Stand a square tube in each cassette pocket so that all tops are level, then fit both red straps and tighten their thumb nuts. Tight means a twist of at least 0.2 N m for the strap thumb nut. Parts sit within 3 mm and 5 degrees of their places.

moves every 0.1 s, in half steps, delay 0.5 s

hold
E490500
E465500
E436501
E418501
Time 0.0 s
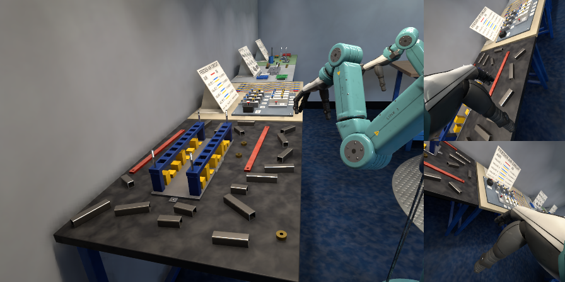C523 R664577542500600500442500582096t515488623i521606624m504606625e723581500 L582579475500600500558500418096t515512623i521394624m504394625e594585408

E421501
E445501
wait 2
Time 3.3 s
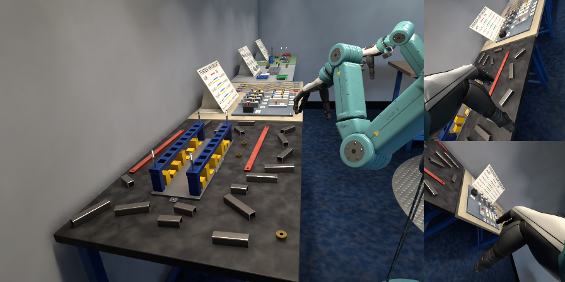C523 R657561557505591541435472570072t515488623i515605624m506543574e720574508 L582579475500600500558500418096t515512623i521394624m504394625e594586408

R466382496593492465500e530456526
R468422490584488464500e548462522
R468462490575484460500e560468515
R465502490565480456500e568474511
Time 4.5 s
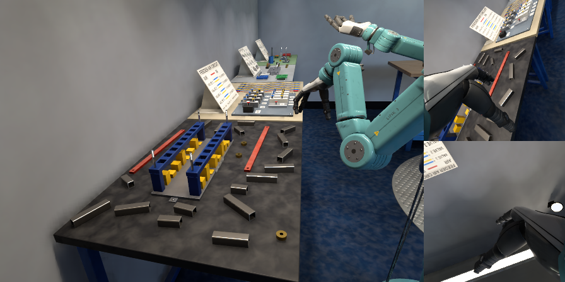C523 R635505566487447584403491479072t515488623i515605624m506543574e736550523 L582579475500600500558500418096t515512623i521394624m504394625e594585408

R488532465618482444500
R497544473615480444500e498478506
R508556481611476446500e501476506
R518562488611470443500
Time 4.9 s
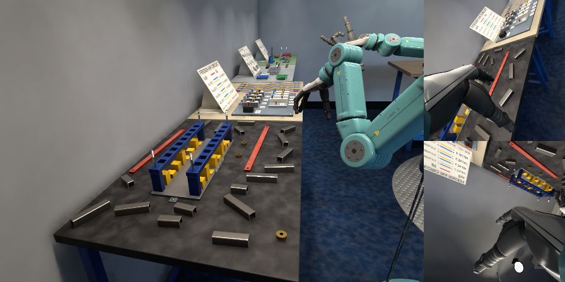C523 R627516557440427532421561490072t515488623i515605624m506543574e744544523 L582579475500600500558500418096t515512623i521394624m504394625e594585408

R529566494610462438500
R537558492599460433500
R537538492575466438500e493438510
R535518493557476447500e494430508
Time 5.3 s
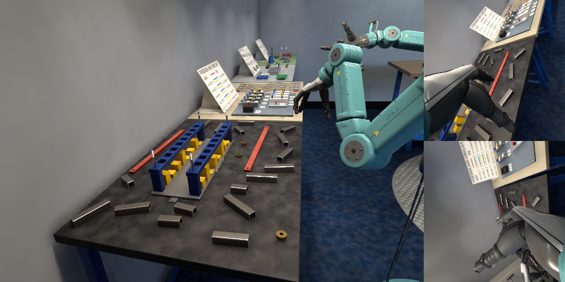C523 R623524547414459470449573545072t515488623i515605624m506543574e744540524 L582579475500600500558500418096t515512623i521394624m504394625e594586408

R538506498545486453500e497432505
R543502506538492456500e496438502
R547496513537494458500e498442499
R549492517535496461500e501444496
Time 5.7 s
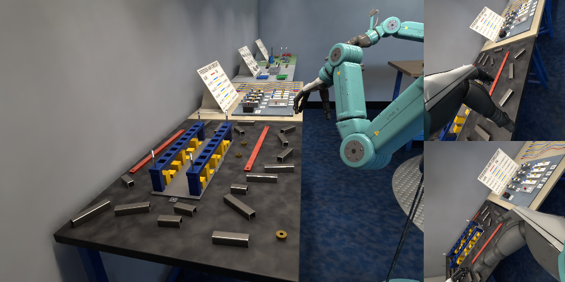C523 R629540544423532444459542581072t515488623i515605624m506543574e743533526 L582579475500600500558500418096t515512623i521394624m504394625e594586408

R551488521533498464500e505446493 Le504496498
R553484525529500466500e504448491
R553484525526504467500e504456491
R550480523525504471500e507464490
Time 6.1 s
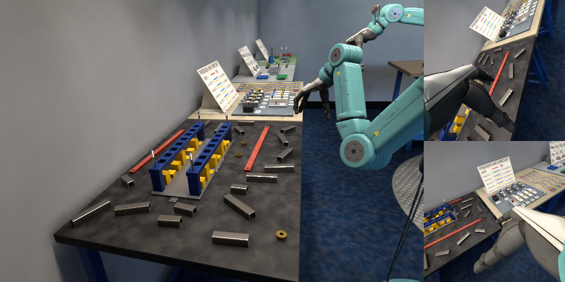C523 R637544544446570453460528587072t515488623i515605624m506543574e743519527 L582579475500600500558500418096t515512623i521394624m504394625e594586409

R547480521523504474500e507468490
R545480519519506477500e507472490
R539480518515506482500e504474491
R533482516513504485500e506480492
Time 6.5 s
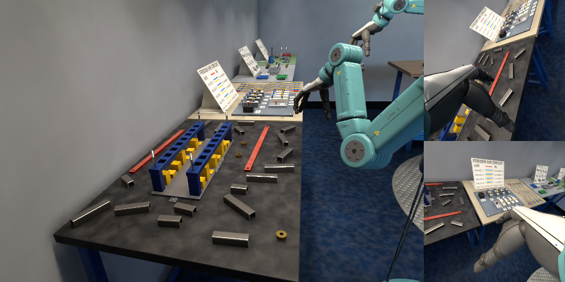C523 R650543549471592474465515592072t515488623i515605624m506543574e744508526 L582579475500600500558500418096t515512623i521394624m504394625e594585408

R526486511509504487500e505482493
R521490508508504489500e503488495
R514492505506502492500e501488496
R508496503
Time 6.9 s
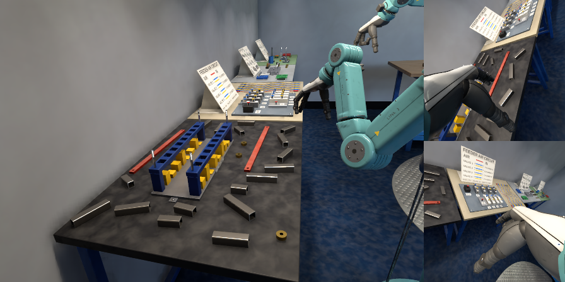C523 R661539555489599491470506595072t515488623i515605624m506543574e745501523 L582579475500600500558500418096t515512623i521394624m504394625e594586408

hold
hold
hold
hold
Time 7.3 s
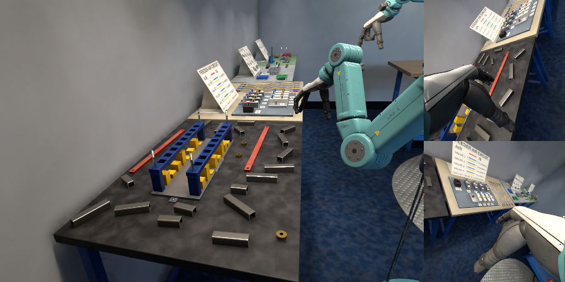C523 R667536558498600499473501596072t515488623i515605624m506543574e747498522 L582579475500600500558500418096t515512623i521394624m504394625e594585408

hold
Lm500503500
Li498500500m500520498
Li496500500m500547483
Li495500500m502555459
Lm502538455
Li498500500m502515468
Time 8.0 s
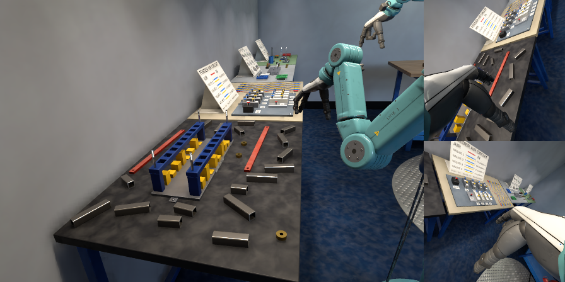C523 R668535558500600500474500596072t515488623i515605624m506543574e747497522 L582579475500600500558500418096t515512623i521394624m504394625e594586408

hold
hold
hold
hold
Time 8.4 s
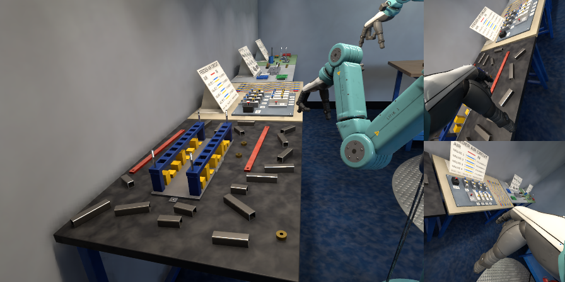C523 R668535558500600500474500596072t515488623i515605624m506543574e747497522 L582579475500600500558500418075t515512623i517395624m505450596e594586408

hold
L495498504500500503500
L489494509503502510500
L481490513504504515500
L472488519505506521500
L463482525508508527500
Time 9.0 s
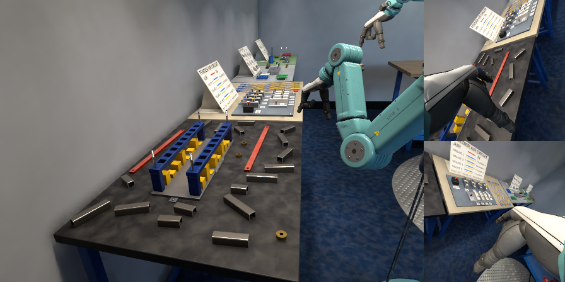C523 R668535558500600500474500596072t515488623i515605624m506543574e747497522 L582579475500600500558500418072t515512623i516394624m506457575e594586408

L457474531509508536500e480490493
L450468533509510543500e477490494
L446460535509512550500e471486492
L442450537509516557500e466484489
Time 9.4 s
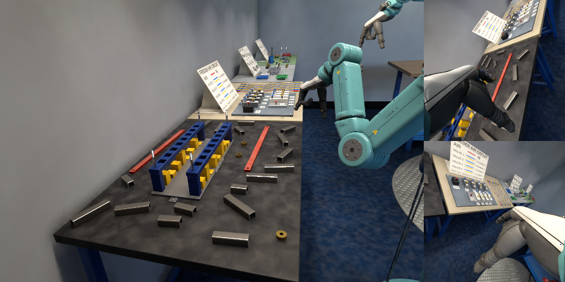C523 R668535558500600500474500596072t515488623i515605624m506543574e747497522 L579577477492600502556506417072t515512623i516394624m506457575e592585408

L440440541508518565500e465480487
L442432540505518572500e462476485
L447422541502520580500e458472483
L455414539498520589500e458470480
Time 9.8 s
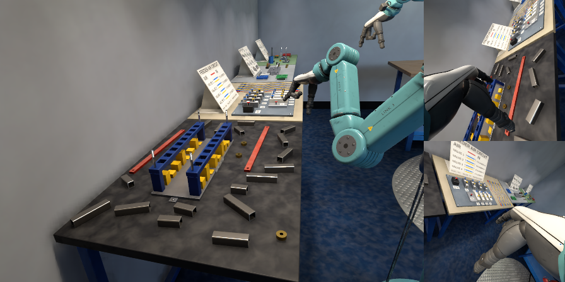C523 R668535558500600500474500596072t515488623i515605624m506543574e747497522 L570572483470595508548522415072t515512623i516394624m506457575e588582407

L466412537494522596500e457468477
L480412535490522601500e457464475
L496418537486524607500e456460472
L515428535479524613500e457458470
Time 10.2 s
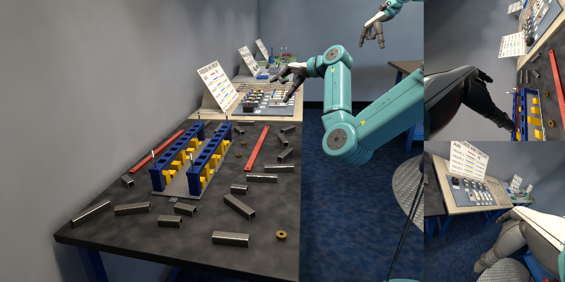C523 R668535558500600500474500596072t515488623i515605624m506543574e747497522 L554557492428567519518544412072t515512623i516394624m506457575e580578405

L529444532476524618500
L543464530472524620500
L554488528468526622500
L564508523466528625500
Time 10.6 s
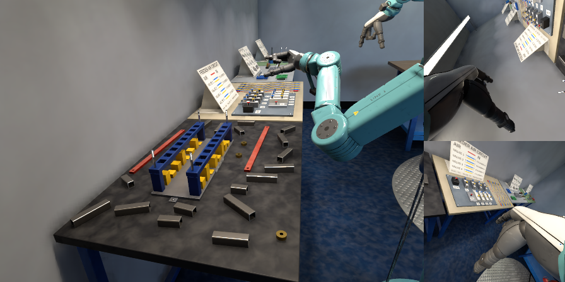C523 R668535558500600500474500596072t515488623i515605624m506543574e747497522 L547536501405508530474536410072t515512623i516394624m506457575e571571402

L571528518466530628500
L574540510467534631500
L575544501468538632500
L575538491474542631500e474426502
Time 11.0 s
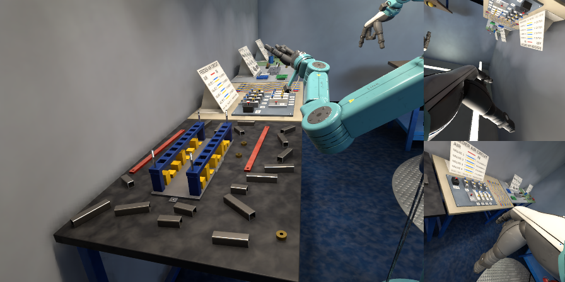C523 R668535558500600500474500596072t515488623i515605624m506543574e747497522 L555524508435443550450483415072t515512623i516394624m506457575e563562395

L568532484480544625500e479422509
L552526478483544618500e484422513
L530526472485540612500e488424511
L504526466484536606500e491426509
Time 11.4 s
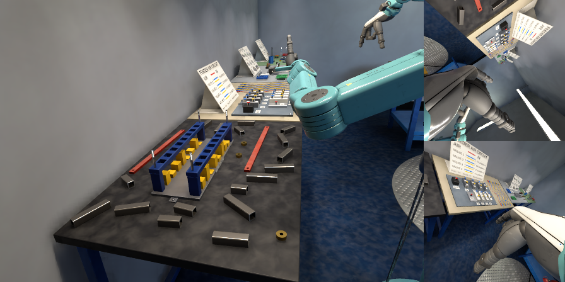C523 R668535558500600500474500596072t515488623i515605624m506543574e747497522 L573529512513432572478427435072t515512623i516394624m506457575e556550391

L482524463481534599500e495430507
L463518459479530593500e499434502
L446512455478524587500e502434497
L433504453475520580500e503438492
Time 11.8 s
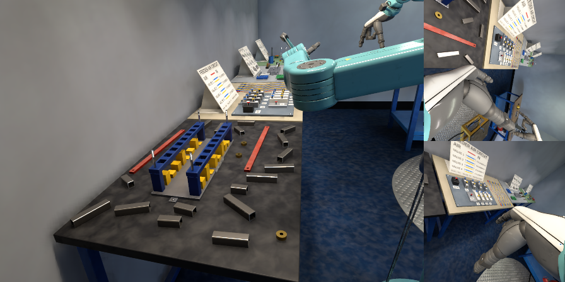C523 R668535558500600500474500596072t515488623i515605624m506543574e747497522 L588538508575485564531422445072t515512623i516394624m506457575e552535392

L427494451474516575500e506446492
L424488449474512568500e507450490
L425478450475510560500e508450489
L430474451475506553500e508458486
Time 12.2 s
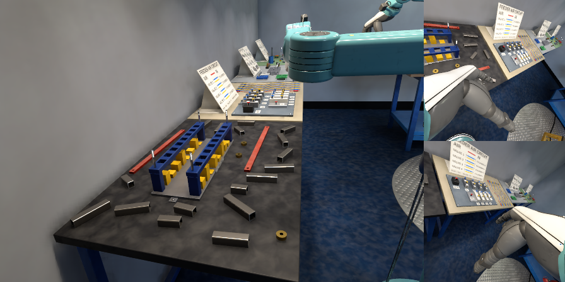C523 R668535558500600500474500596072t515488623i515605624m506543574e747497522 L583545499576548544565450443072t515512623i516394624m506457575e550520392

L437468453477504547500e508462489
L445470456478502538500
L452472461480500532500
L460474467484498526500
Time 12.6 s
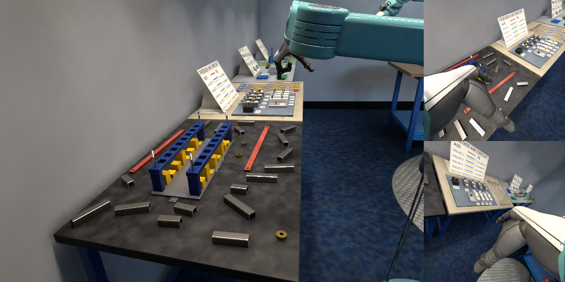C523 R668535558500600500474500596072t515488623i515605624m506543574e747497522 L566545488544586525578477441072t515512623i516394624m506457575e551509390

L471478472488498521500
L481484479491498516500e505484493
L488490489
L495496497498500503500
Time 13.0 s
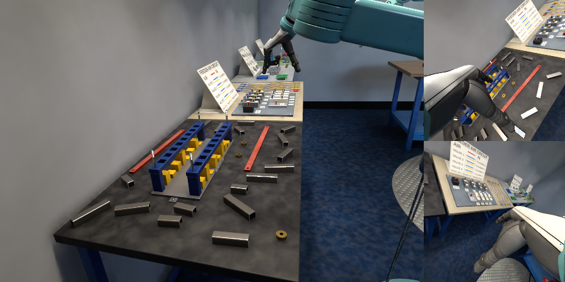C523 R668535558500600500474500596072t515488623i515605624m506543574e747497522 L552540478514599509581493442072t515512623i516394624m506457575e553501387

L498500499
hold
hold
hold
